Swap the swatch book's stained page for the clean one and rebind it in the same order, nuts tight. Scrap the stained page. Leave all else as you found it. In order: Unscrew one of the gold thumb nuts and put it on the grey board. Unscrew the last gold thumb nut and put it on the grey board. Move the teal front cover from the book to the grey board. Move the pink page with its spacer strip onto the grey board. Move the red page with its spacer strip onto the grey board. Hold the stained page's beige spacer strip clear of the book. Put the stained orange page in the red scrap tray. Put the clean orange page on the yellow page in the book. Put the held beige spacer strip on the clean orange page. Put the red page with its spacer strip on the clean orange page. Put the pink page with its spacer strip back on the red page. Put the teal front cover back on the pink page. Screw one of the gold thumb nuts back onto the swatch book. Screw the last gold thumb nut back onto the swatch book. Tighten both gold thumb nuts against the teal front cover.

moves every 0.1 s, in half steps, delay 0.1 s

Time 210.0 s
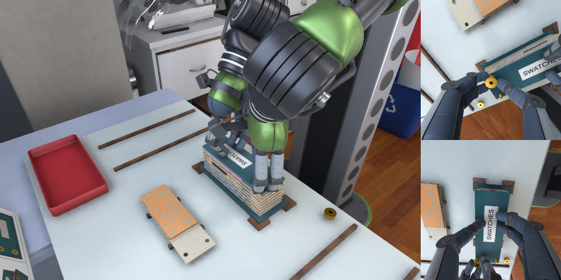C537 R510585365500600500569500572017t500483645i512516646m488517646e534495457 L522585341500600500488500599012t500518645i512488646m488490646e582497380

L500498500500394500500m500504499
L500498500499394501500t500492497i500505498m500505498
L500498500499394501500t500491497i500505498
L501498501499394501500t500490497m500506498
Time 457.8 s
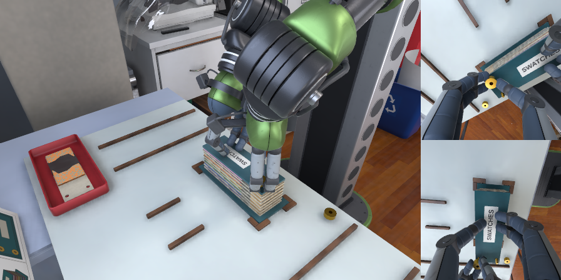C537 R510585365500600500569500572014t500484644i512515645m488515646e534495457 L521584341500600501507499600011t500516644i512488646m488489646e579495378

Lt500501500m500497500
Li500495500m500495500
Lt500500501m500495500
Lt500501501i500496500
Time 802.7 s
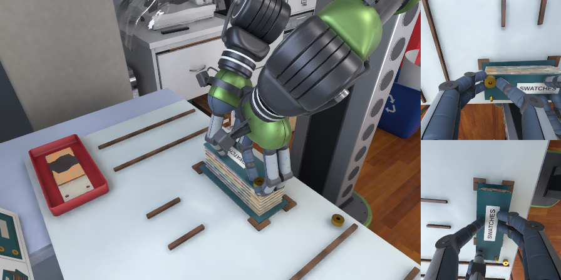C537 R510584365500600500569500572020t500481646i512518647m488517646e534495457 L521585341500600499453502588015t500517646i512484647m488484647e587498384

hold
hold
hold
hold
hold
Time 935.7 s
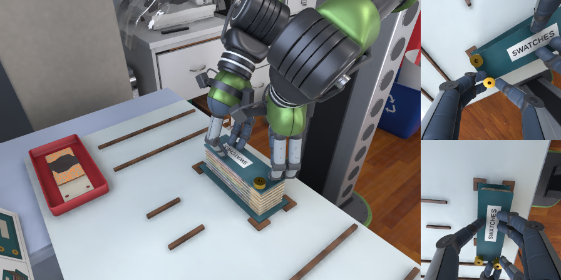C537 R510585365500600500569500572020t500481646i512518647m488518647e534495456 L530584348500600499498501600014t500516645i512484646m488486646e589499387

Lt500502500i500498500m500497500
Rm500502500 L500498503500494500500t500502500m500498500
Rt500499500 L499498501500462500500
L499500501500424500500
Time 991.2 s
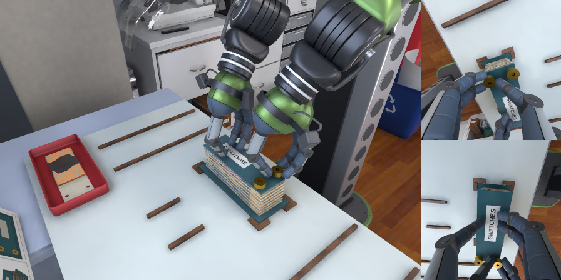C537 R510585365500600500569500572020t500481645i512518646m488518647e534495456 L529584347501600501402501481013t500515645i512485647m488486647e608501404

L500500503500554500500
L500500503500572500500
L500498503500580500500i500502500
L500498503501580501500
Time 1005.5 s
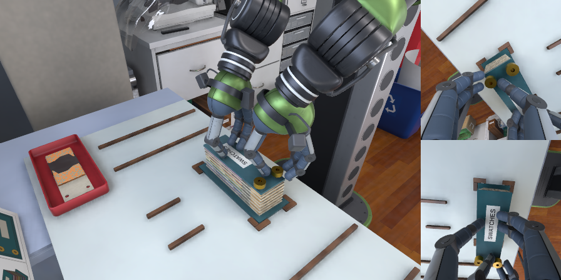C537 R510585365500600500569500572020t500481645i512518646m488518646e534495456 L530585347502600501400502496022t500520645i512481647m488481647e605501402

hold
L500500503499494501500
hold
hold
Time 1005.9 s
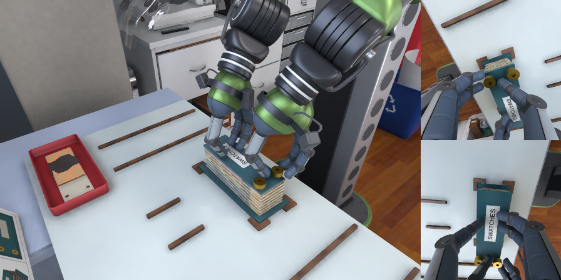C537 R510585365500600500569500572020t500481645i512518646m488518646e534495456 L529585347501600501402501480022t500520645i512481647m488481647e608501404

hold
Lt500495500i500505500m500506500
hold
Lt500495500i500505500m500506500
Lt500499500i500501500m500502500
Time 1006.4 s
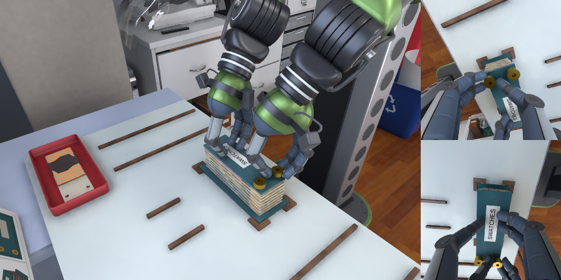C537 R510585365500600500569500572020t500481645i512518646m488518646e534495456 L529585347501600501402501480014t500516645i512484647m488485647e608501404

Lt500498499i500502499m500502499
Lt500496499i500503499m500503499
hold
Lt500497499
L501498501500516500500
L500498503500542500500
L500498503500564500500
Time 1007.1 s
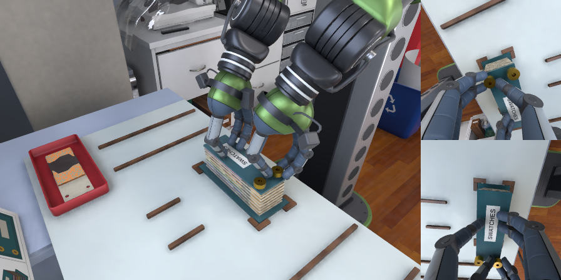C537 R510585365500600500569500572020t500481645i512518646m488518646e534495456 L529585347501600501401501486012t500515645i512486646m488487647e608501404

L500498503500576500500
L500498503500580500500
L500498503500582500500
L500498503500582500500
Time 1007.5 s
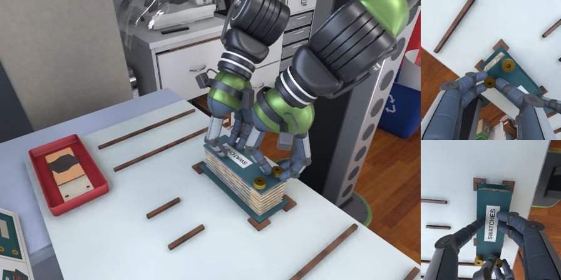C537 R510585365500600500569500572020t500481645i512518646m488518646e534495456 L529585348501600500405501531012t500515645i512486646m488487647e604501401

L500498503500580500500
L501498504501580501500
L503498503501580499500
L501498501501580499500
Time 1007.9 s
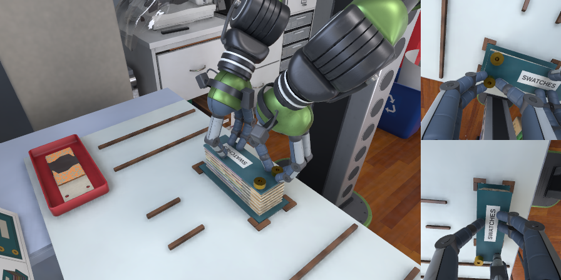C537 R510585365500600500569500572020t500481645i512518646m488518646e534495456 L529585348500600499432501573012t500515645i512485647m488487647e599501396

L501500501501580499500
L503498503500580500500
L501498501500580500500
L500498503500566500500
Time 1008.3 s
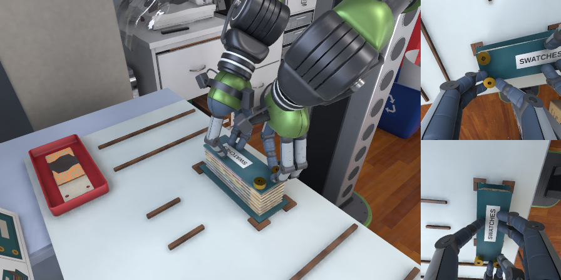C537 R510585365500600500569500572020t500481645i512518646m488518646e534495456 L530585348500600499475501597012t500515645i512485647m488487647e593500390

L500498503501540499500
hold
hold
hold
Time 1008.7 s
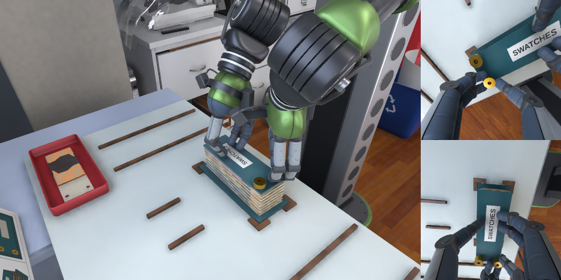C537 R510585365500600500569500572020t500481645i512518647m488518646e534495456 L530585348500600499498501600012t500515645i512485647m488487647e589499387

Lm500501499
Lt500499500i500501500m500501500
Lt500501500i500499500m500499500
Ri500503502 Lt500502500i500498500m500498500
Lt500504500i500496500m500496500
Lt500504500
Ri500504502 Lt500502500m500497500
Lt500501500m500497500
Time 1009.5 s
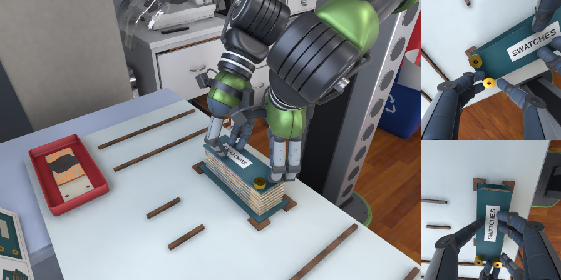C537 R510585365500600500569500572020t500481645i512518647m488518646e534495456 L530585348500600499498501600020t500519645i512481647m488483647e589499387

L501500501500494500500
L501500501500462500500
L500500500500424500500
L499500501500398500500
L499498501499388501500t500501500
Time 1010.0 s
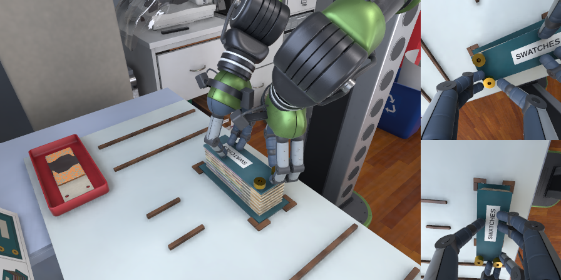C537 R510585365500600500569500572020t500481645i512518647m488518646e534495456 L530585348501600499478501598021t500519645i512481647m488481647e591500389

L499498501499388501500
L499498501499386501500
L500498500500386500500
Ri500504501 L500498500499386501500
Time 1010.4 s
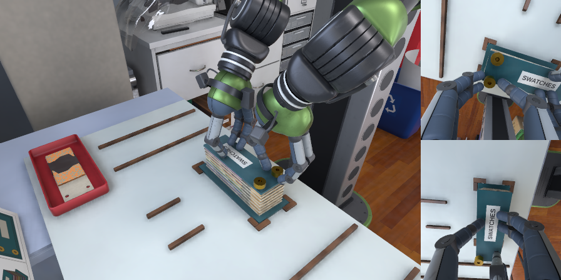C537 R510585365500600500569500572020t500481645i512518647m488518646e534495456 L529585348502600500421501561022t500520645i512481647m488481647e599501396

L500498500499388501500
L500498500499394501500
L500498500499426501500
hold
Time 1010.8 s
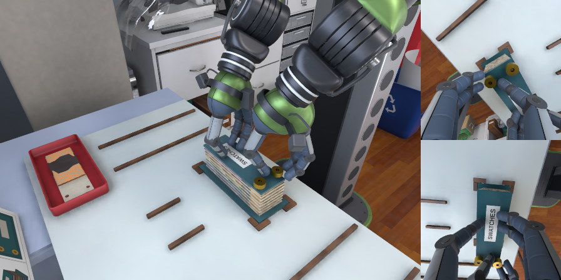C537 R510585365500600500569500572020t500481645i512518646m488518646e534495456 L530585347502600501400502497022t500520645i512481647m488480647e606501403

hold
hold
hold
Lt500496500i500505500m500505500
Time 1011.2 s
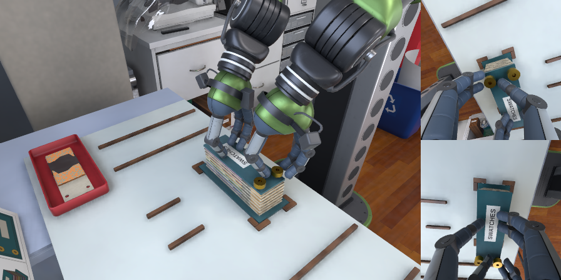C537 R510585365500600500569500572020t500481645i512518646m488518646e534495456 L529585347501600501402501481022t500520645i512481647m488480647e608501404

Lt500495500i500506500m500506500
Lt500495500i500506500m500506500
Ri500503502 Lt500499500i500501500m500502500
Lt500498499i500502499m500502499
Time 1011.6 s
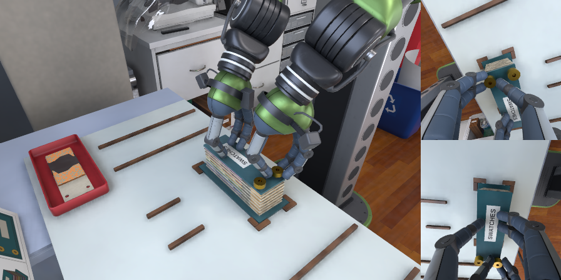C537 R510585365500600500569500572020t500481645i512518647m488518646e534495456 L529585347501600501402501481013t500516645i512486647m488487647e608501404

hold
Lt500496499i500504499m500503499
Li500503499
L499498501500504500500
L500498503500528500500t500497499
L500498503500554500500
L500498503499572501500
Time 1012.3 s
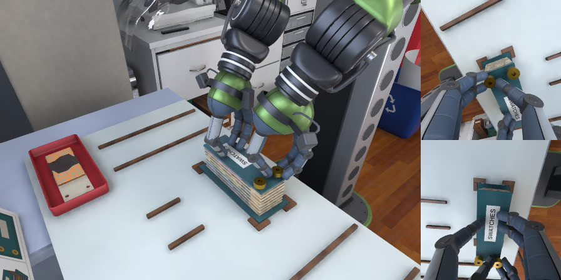C537 R510585365500600500569500572020t500481645i512518647m488518646e534495456 L529585347501600501401501490012t500516645i512486647m488487647e607501404

L500498503499578501500
L501498504500580500500
L501498504500582500500
L501498504501582499500
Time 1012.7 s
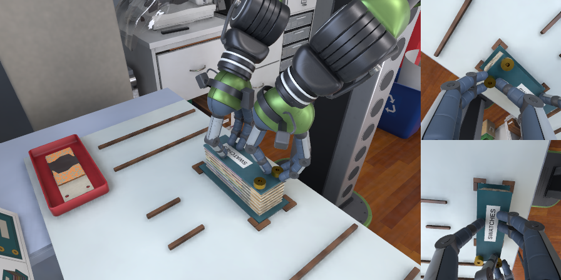C537 R510585365500600500569500572020t500481645i512518647m488518646e534495456 L529585348501600499407501537011t500515645i512486647m488487647e603501400

L500498503503580500500
L500498503501580499500
L503498503500580500500
L503498503500580500500
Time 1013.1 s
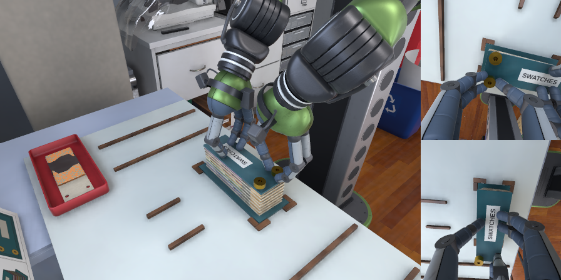C537 R510585365500600500569500572020t500481645i512518647m488518646e534495456 L529585348501600499436501577012t500515645i512486647m488487647e598501395

L501498501500580500500
L501500501501580499500
L503498503501576499500
L501498501501552499500
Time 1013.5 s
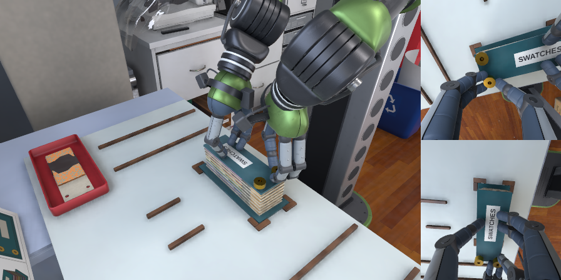C537 R510585365500600500569500572020t500481645i512518647m488518646e534495456 L530585348500600499481501598011t500515645i512486647m488487647e592500389

hold
L500498503
hold
hold
Ri500503501 Lt500499500i500502500m500501500
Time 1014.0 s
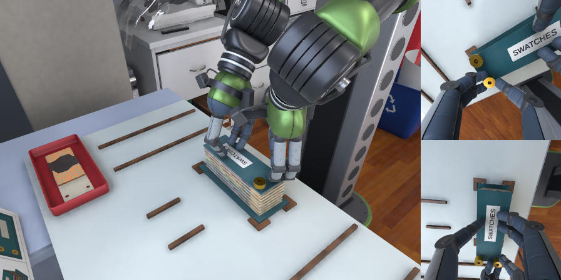C537 R510585365500600500569500572020t500481645i512518647m488518646e534495456 L530585348500600499498501600012t500515645i512486647m488487647e589499387

Lt500501500i500501500m500501500
Lt500502500i500499500m500499500
Lt500503500i500497500m500497500
Lt500504500i500496500m500496500
Lt500502500
Lm500497500
Lm500497500
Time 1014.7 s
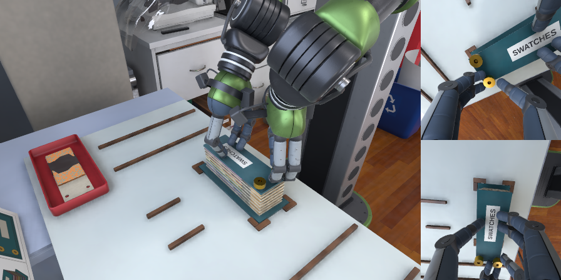C537 R510585365500600500569500572020t500481645i512518646m488518646e534495456 L530585348500600499497501600020t500519645i512482647m488483647e589499387

L501500501500480500500t500501500
L499500501500444500500i500500499
L499500501499410501500
Ri500503502 L499498501499392501500
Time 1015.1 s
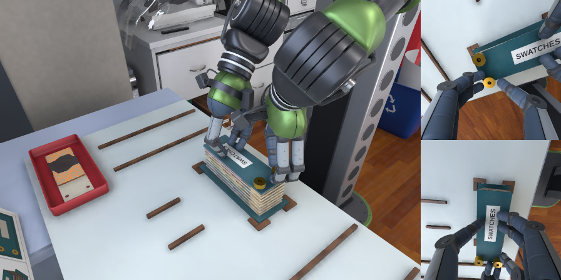C537 R510585365500600500569500572020t500481645i512518646m488518646e534495456 L530585348501600499478501598022t500520645i512481647m488481647e591499388

L499498501500388500500
L499498501500388500500
L499498499499388501500
L500500500499386501500
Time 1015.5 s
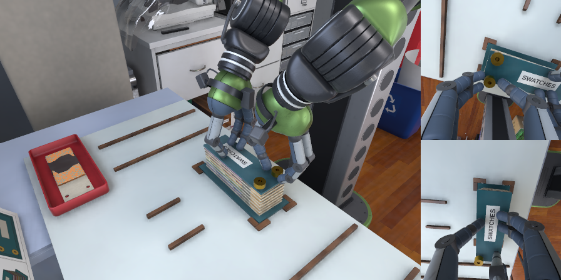C537 R510585365500600500569500572020t500481645i512518647m488518646e534495456 L529585348502600500421502561022t500520645i512481646m488481647e598501395

L500498500499386501500
L500498500499386501500
L499498499497408503500
L497498500497446503500
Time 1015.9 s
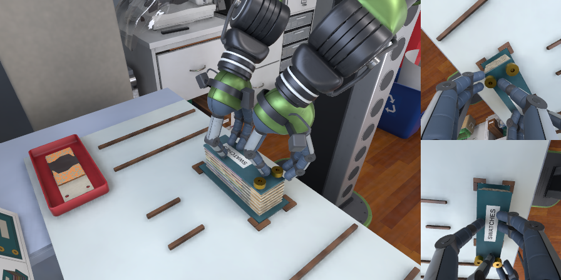C537 R510585365500600500569500572020t500481645i512518647m488518646e534495456 L530585347502600501400502496022t500520645i512481646m488481647e605501402

hold
hold
Ri500504501
hold
Lt500495500i500504500m500506499
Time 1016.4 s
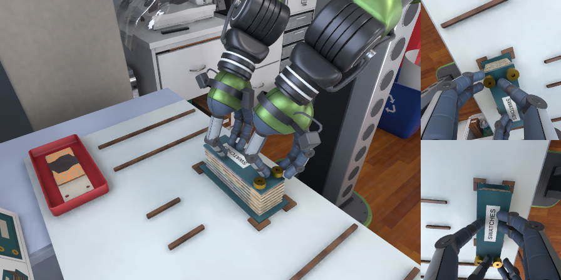C537 R510585365500600500569500572020t500481645i512518647m488518646e534495456 L529585347501600501402501480022t500520645i512481646m488481647e608501404

Ri500504502
Lt500495500i500504500m500506500
Lt500498500i500501500m500501500
Lt500498499m500501499
hold
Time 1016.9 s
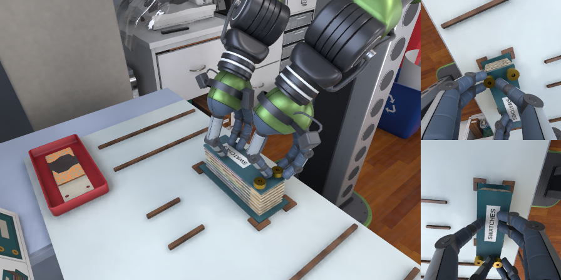C537 R510585365500600500569500572020t500481645i512518647m488518646e534495456 L529585347501600501402501481013t500515645i512485646m488485646e608501404

Lt500497499i500502499m500503499
hold
L500498503500514500500
L501498504500542500500i500502500
L501500504500564500500
L501500504500578500500
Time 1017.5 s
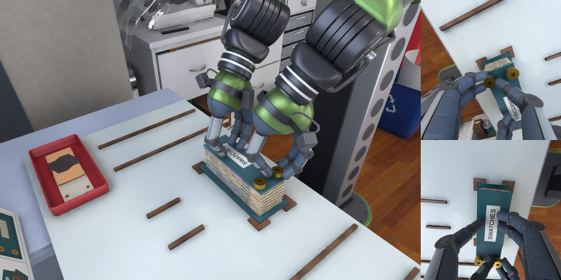C537 R510585365500600500569500572020t500481645i512518647m488518646e534495456 L529585347501600500401501490012t500515645i512485646m488486646e607501404

L501500504500580500500
L501498504500580500500
Ri500503502 L501498504500580500500
L500498503501580499500
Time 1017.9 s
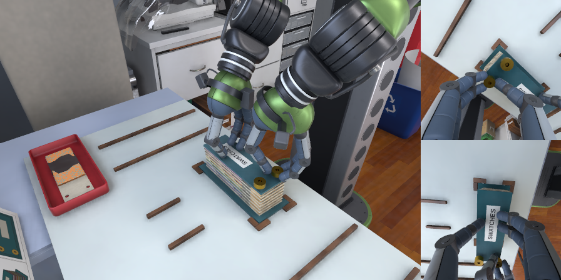C537 R510585365500600500569500572020t500481645i512518647m488518646e534495456 L529585348501600499407501537012t500515645i512485646m488487646e603501400

L503498503501580499500
L501498501501580499500
L501498501500580500500
L503500503500582500500
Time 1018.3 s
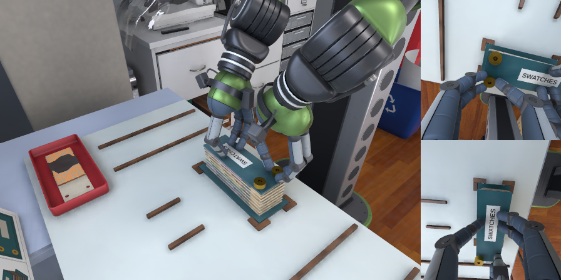C537 R510585365500600500569500572020t500481645i512518647m488518646e534495456 L529585348501600499436502577012t500515645i512485647m488487646e597501394

L503498503501580499500
L501498501501580499500
L501498501501566499500
Ri500503501
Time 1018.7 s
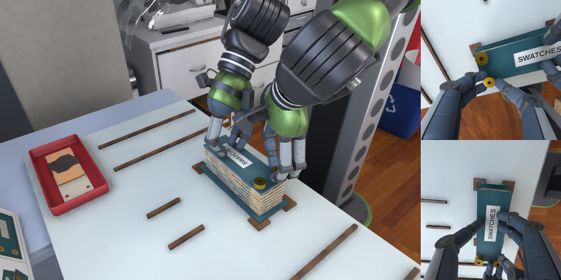C537 R510585365500600500569500572020t500481645i512518647m488518646e534495456 L530585348500600499481501598012t500515645i512485647m488487646e591500389

hold
L501500501500504500500
hold
L501498501500500500500
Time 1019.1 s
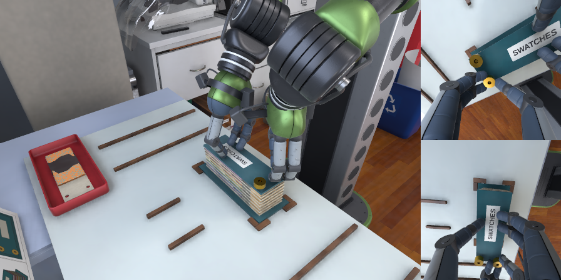C537 R510585365500600500569500572020t500481645i512518647m488518646e534495456 L530585348500600499498501600012t500515645i512485647m488487646e589499387

Lt500499500i500501500m500501500
Lt500499500i500501500m500500501
Lt500501500i500498500m500498500
L500500503t500503500i500497500m500497500
Lt500504500i500496500m500496500
Lm500497500
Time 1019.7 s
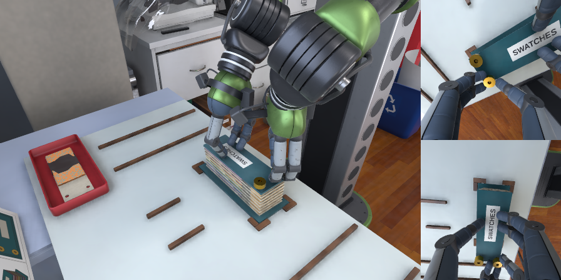C537 R510585365500600500569500572020t500481645i512518646m488518646e534495456 L530585348500600499498501600016t500517646i512483647m488485646e589499387

Lm500498500
Lm500498500
L501498501500480500500
L499498501500442500500
L499498501500410500500
